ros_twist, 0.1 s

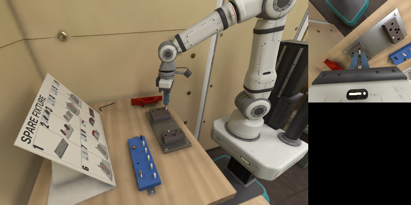R 409 -186 111, 0 0 -100, 67 75 0, 9. Camera 722 318 473, -38 -76 -53, -89 46 -2

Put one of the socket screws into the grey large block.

twist: {linear: {x: -0.002, y: 0.000, z: -0.007}, angular: {x: 0.00, y: 0.00, z: 0.00}}
gripper: {position: 0.000}
